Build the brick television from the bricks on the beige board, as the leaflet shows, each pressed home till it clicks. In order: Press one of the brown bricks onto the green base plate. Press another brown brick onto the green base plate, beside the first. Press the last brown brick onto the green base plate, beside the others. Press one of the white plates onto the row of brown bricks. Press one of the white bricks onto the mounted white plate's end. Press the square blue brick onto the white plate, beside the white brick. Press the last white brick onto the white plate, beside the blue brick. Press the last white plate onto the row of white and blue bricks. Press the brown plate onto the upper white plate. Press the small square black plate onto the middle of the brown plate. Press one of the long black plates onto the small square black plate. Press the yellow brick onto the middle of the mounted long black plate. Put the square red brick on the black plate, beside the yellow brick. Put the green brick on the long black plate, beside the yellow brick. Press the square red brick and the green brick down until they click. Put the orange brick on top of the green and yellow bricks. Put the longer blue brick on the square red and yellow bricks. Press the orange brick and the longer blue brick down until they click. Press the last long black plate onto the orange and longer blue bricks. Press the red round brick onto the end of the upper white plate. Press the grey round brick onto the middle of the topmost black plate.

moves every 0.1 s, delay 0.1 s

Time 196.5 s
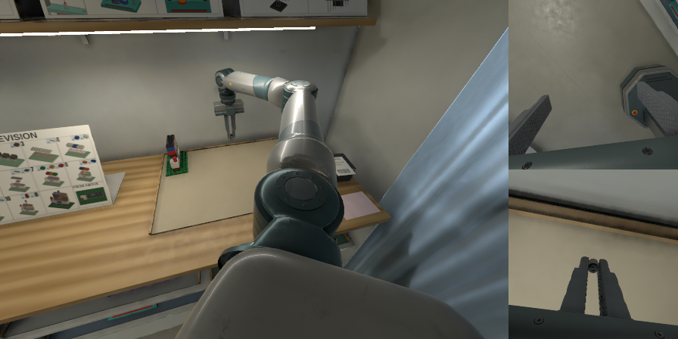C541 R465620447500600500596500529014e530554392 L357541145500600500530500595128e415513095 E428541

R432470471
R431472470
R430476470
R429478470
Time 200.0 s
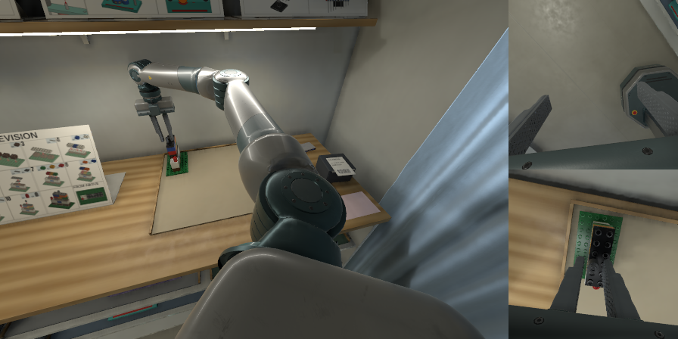C541 R405610422500600500596500529025e483546389 L357541145500600500530500595128e415512095 E428541

R501496499
R502488498
R504478495
R516473481
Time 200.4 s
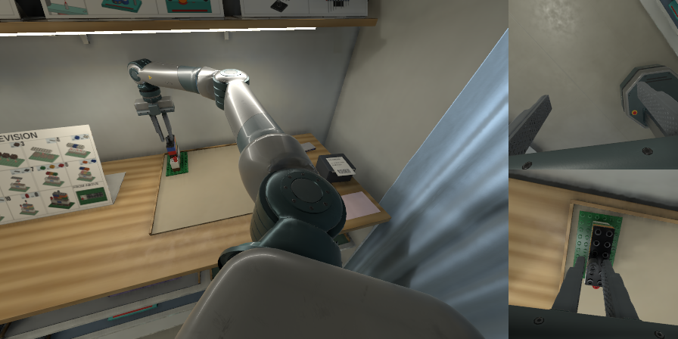C541 R405608422500600500596500529025e484545389 L358541145500600500530500595128e415512095 E428541

R530473465
R541479451
R546485446
R547491444
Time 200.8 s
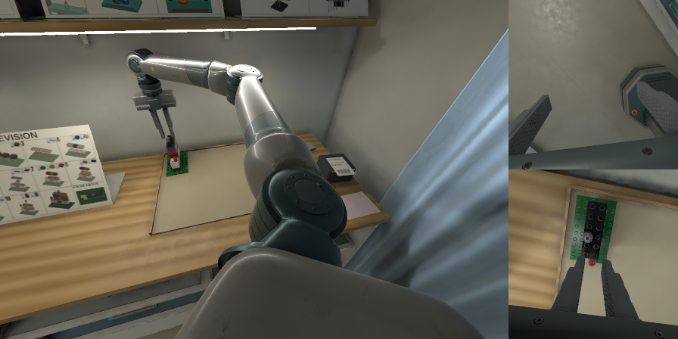C541 R414599410500600501596500529025e500544393 L358541145500600500530500595128e415512095 E428541

R546494443499500499527
R547496443
R546497444498500499540
R539498453498500500528
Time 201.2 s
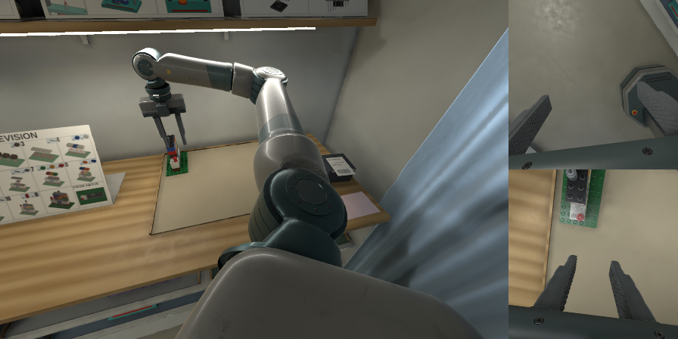C541 R430598391500600502596500529068e516547394 L357541145500600500530500595128e415512095 E428541

R530499464
R517499479
R508500490499500499500
hold
